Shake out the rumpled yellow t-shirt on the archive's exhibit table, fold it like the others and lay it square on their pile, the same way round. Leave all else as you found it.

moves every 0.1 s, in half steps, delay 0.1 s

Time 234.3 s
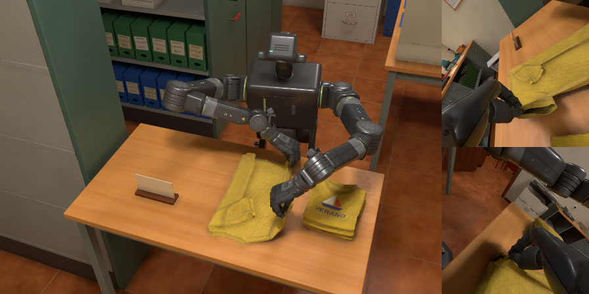C540 R551805588511599496594488469000t516547623i523552626m507548625r488547622l472549609e448738607 L535790513503600499599497488000t516459625i521446626m506451625r487453622l472451609e609757562

hold
hold
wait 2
L503498503
R502498501
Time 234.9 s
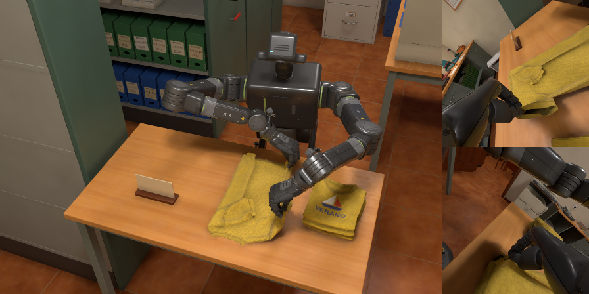C540 R550805588511599496594488469000t516547623i523552626m507548625r488547622l472549609e448738607 L535790513503600499599497488000t516459625i521446626m506451625r487453622l472451609e608757562

hold
hold
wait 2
R497498505500500498500 L493494506500502498500
R493496506 L484490510
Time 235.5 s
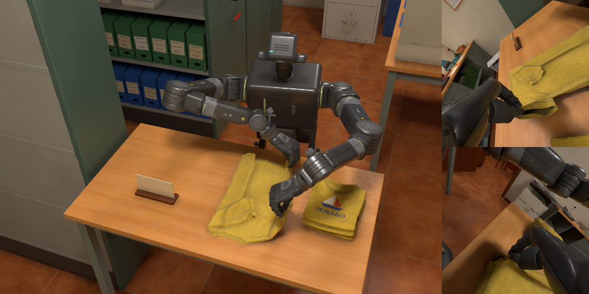C540 R551805588511599496594488469000t516547623i523552626m507548625r488547622l472549609e448738607 L535790513503600499599497488000t516459625i521446626m506451625r487453622l472451609e609757562

R487494507499500496500 L473484515
R483492508499500494500 L463482519500502500500
R482492511499500494500e476502520 L456482521
R480494511499500494500 L452486522500504498500
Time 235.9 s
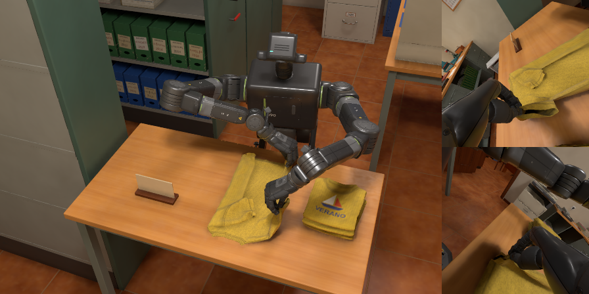C540 R549804588514599496594486469000t516547623i523552626m507548625r488547622l472549609e445739609 L531788515504600499599496486000t516459625i521446626m506451625r487453622l472451609e605756562

R480496511497500495500 L450490524
R480498509496500493500 L450494524500504498500e456490505
R480498509498500492500 L452498524e460490504
R480500511499500494500 L452500524500502498500
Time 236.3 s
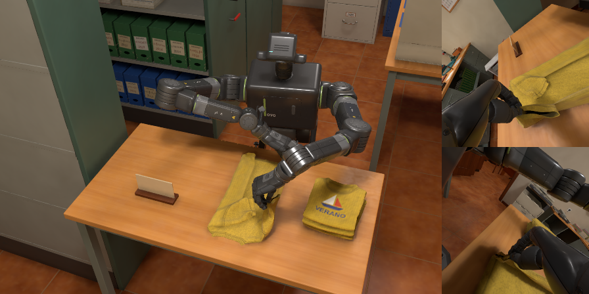C540 R545803590518598494593481469000t516547623i523552626m507548625r488547622l472549609e440740613 L521786520505600499599495484000t516459625i521446626m506451625r487453622l472451609e598755563

R480502511499500494500 L452506524500502498500
R482504511499500494500 L452510524500504498500
R483506508499500494500 L454516523
R483508508499500494500 L454522523500504500500
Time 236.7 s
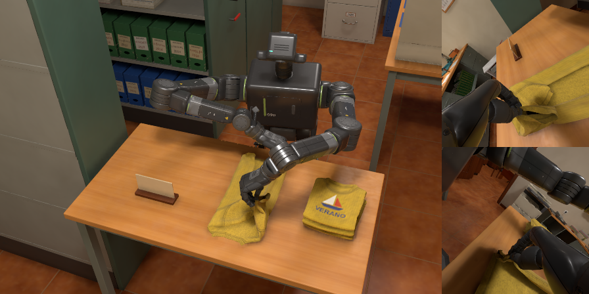C540 R540804592522597493592476469000t516547623i523552626m507548625r488547622l472549609e433744619 L510788524506600499598493482000t516459625i521446626m506451625r487453622l472451609e589754564

R485508508496500493500 L458526521
R486510510498500492500 L463532519498504499500
R491514506498500492500 L473538515498504499500
R497516503498500492500 L482542512500504498500
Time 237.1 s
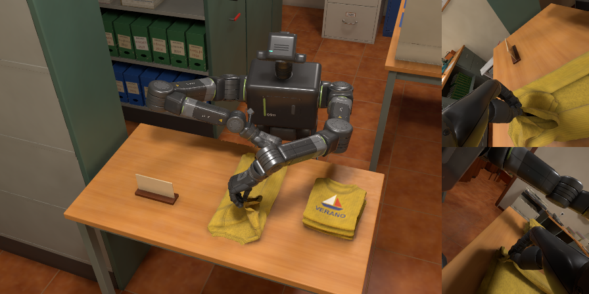C540 R538806593527596491591472470000t516547623i523552626m507548625r488547622l472549609e429747622 L503793527507600499598493480000t516459625i521446626m506451625r487453622l472451609e584757564

R502518501498500492500 L490548509500504498500e490522500
R502518501496500493500 L494552508e491522498
R500518502496500493500 L494550508500504500500
R501516504499500494500 L494544508500504500500
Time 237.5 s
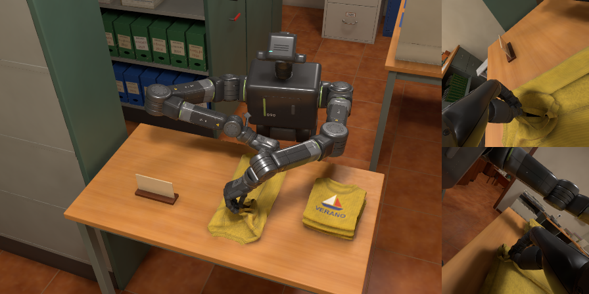C540 R537810593532594489589466471000t516547623i523552626m507548625r488547622l472549609e427754623 L499804529508600498597491478000t516459625i521446626m506451625r487453622l472451609e582762564

R499514504499500496500 L493534506
R500510502499500496500 L497526503
L500512502
hold
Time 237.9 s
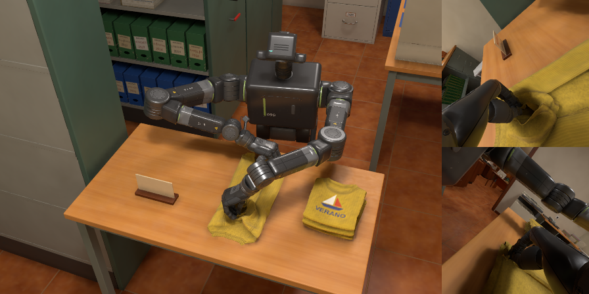C540 R537812593535593489588463471000t516547623i523552626m507548625r488547622l472549609e425757624 L498810530509600498597491476000t516459625i521446626m506451625r487453622l472451609e581765564

hold
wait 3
R504498501
L502496501500500498500
hold
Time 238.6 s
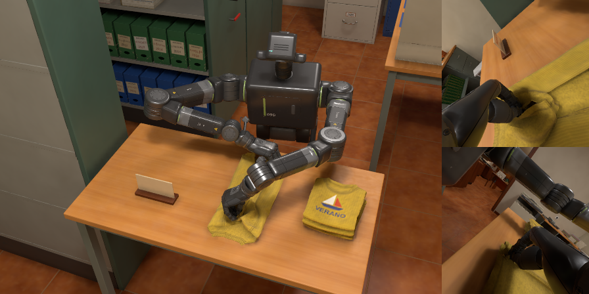C540 R537812593535593488588463471000t516547623i523552626m507548625r488547622l472549609e425757624 L498811530508600498597491476000t516459625i521446626m506451625r487453622l472451609e581765564

hold
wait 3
R501500504 L499498504
R499500504 L494500508
R497500505 L490500511
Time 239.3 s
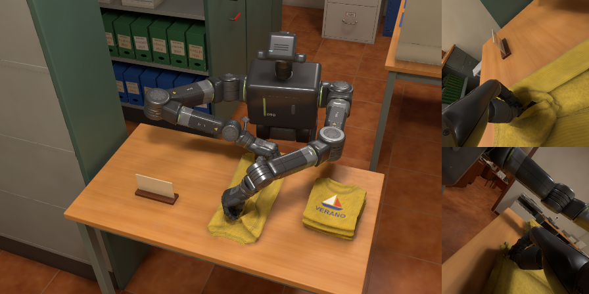C540 R537812593535593488588463471000t516547623i523552626m507548625r488547622l472549609e425757624 L497810530509600498597490476000t516459625i521446626m506451625r487453622l472451609e580765565

R497498505 L490500511
R497498505 L490500511
R497498503 L490500511
R499498502 L493498506
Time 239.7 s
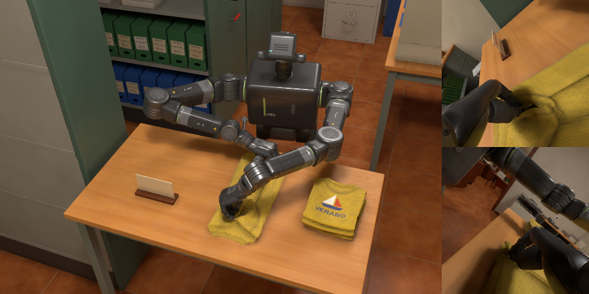C540 R536812593535593488588463471000t516547623i523552626m507548625r488547622l472549609e425757625 L495811531509600498597490476000t516459625i521446626m506451625r487453622l472451609e579765565

hold
hold
hold
hold
hold
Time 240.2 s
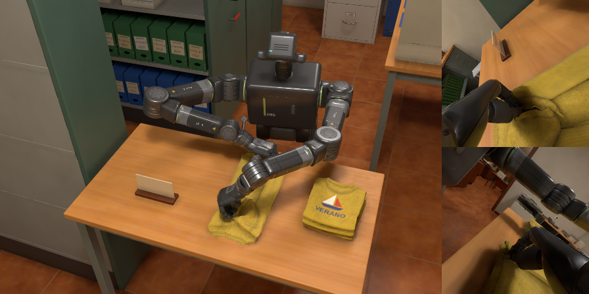C540 R535812593535593488588463471000t516547623i523552626m507548625r488547622l472549609e424757626 L494811532509600498597490476000t516459625i521446626m506451625r487453622l472451609e578765565

Rt505535478i496476488m498491494r500502500l500502500 Lt505459475i498525488m499509494r500498500l500498500
Rt502515491i498492496m498501498r499509501l499509501 Lt502479489i499510494m499499497r500491500l499493501
Rt500490500i499507499m497513500r500516500l499515501 Lt500505498i500491500m499487500r499484500l499483501
Rt499480501i499509498m497519502r500519501l500514500 L503498503t499515499i500487499m498486500r500481501l500482500
Rt500476502i498516499m499515502r500511499 Lt499518500i500487499m498484501r500488500
Rt500482502m499510501r500505500l501507499 Lt499514501i500492500m499491501l501494499
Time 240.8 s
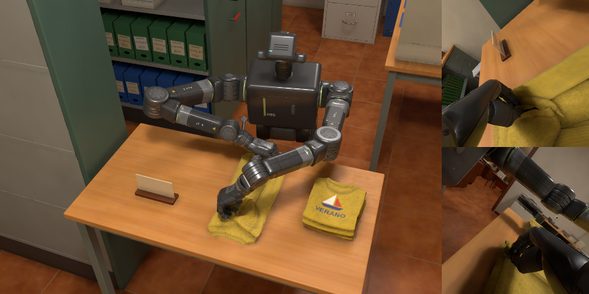C540 R535812594535593489588463471010t515535623i522559625m504562625r487565622l472564610e424757626 L494811532509600498597490476013t516466623i521437625m504438625r487436622l472434610e578765565

Rt500495501i499506501m500503500 Lt500504501i500498500m500497501
R502498501t500498501i500499500r500501500
R502498501
L502496501i500501500
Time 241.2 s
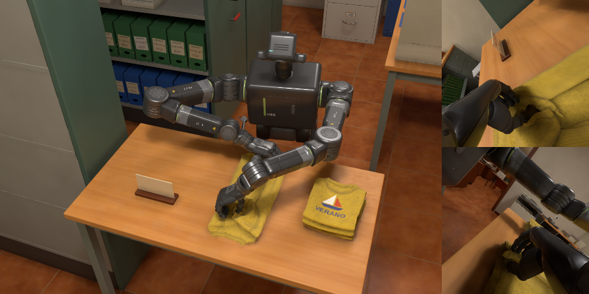C540 R535812594535593489588463471026t515527624i521568625m504567626r487567622l472569609e425756626 L494811532509600498597490476026t515474625i521432625m504433626r487433622l472431609e578765565

R502496501 L502494501
R502494501
R503494503 L502494501
R503494503t500501500 L502494501
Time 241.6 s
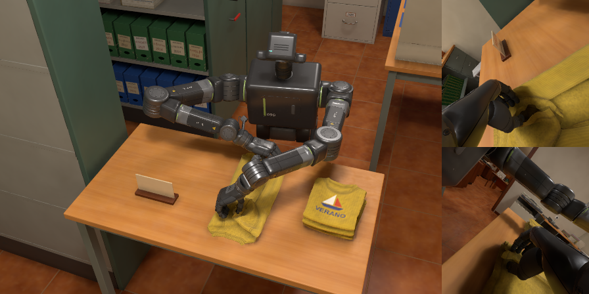C540 R535812593535593489588463471026t515526625i521567625m504567626r487567622l472569609e425756626 L494811532509600498597490476026t515474625i521433625m504433626r487433622l472431609e578765565

R502492501t500501500 L502492501
R504490501 L503490503
R504488501 L503486503
R505486503 L502484501
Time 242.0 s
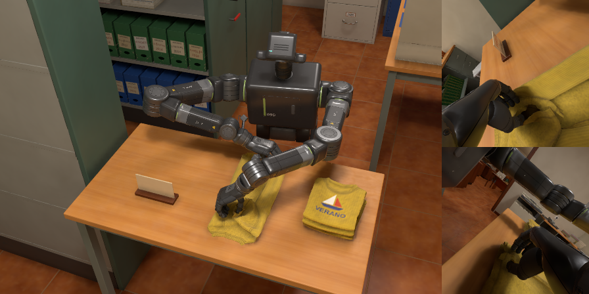C540 R535810593535593489588463471025t515527625i521567625m504567626r487567622l472569609e425755626 L494809532509600498597490476026t515474625i521433625m504433626r487433622l472431609e578765565

R503480503e505480503 L502478501
R503472503e505474505 L502472501
R502468501e504470507 L503468503e495480503
R502468501e504472507 L502468501
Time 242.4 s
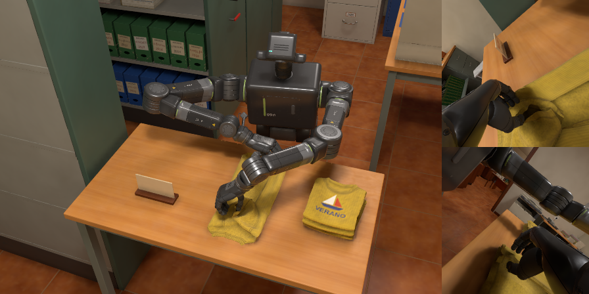C540 R535807594535593488588463471025t515527625i521567625m504567626r487567622l472569609e425752627 L494806532509600498597490476026t515474625i521433625m504433626r487433622l472431609e577763566

R502474501e501482506 L500470502
hold
hold
hold
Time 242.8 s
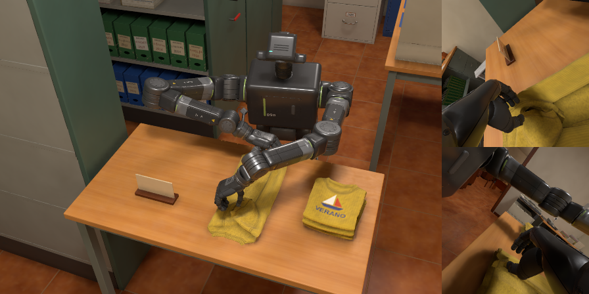C540 R535802594535593489588463471025t515527625i521567625m504567626r487567622l472569609e425748629 L494801532509600498597490476026t515474625i521433625m504433626r487433622l472431609e577760566

R504498501
hold
hold
L505496503
R503490503e496510501 L503488503e495504503
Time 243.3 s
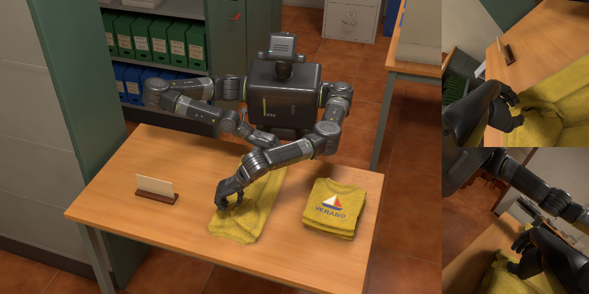C540 R535802593535593489588463471025t515527625i521567625m504567626r487567622l472569609e425748628 L494801532509600498597490476026t515474625i521433625m504433626r487433622l472431609e577760566

R503478503498500500500e493518506 L503474503e488502511
R503462505e492516510 L503458503498500500500e480492521
R503452505498500500500e495504514 L503448503e474476529
R503442503e499498515 L503440503498500500500e469466532
